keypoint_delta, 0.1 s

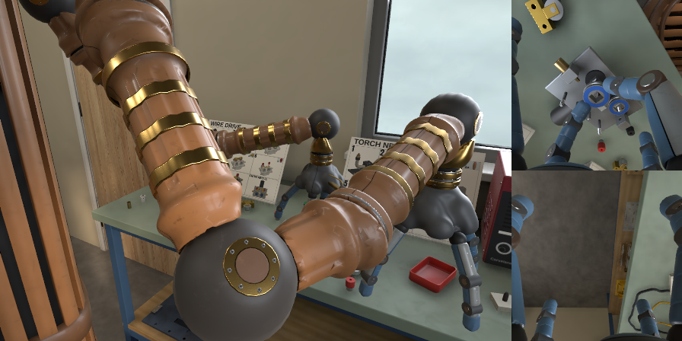R 291 399 519, 0 100 0, 96 0 27, 195, tips 0 -110 179, 109 0 179, 0 109 179, -109 0 179. L 167 488 874, -1 100 1, -44 0 -90, 31, tips 0 25 178, 121 0 175, 0 -26 178, -116 0 176. Base. Camera 606, 0 35 94, 100 1 0

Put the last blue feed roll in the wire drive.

R499499500i500500500r500500500 L498502501510500511497500484t500489494i498500501m499517492r501500501 B500500500
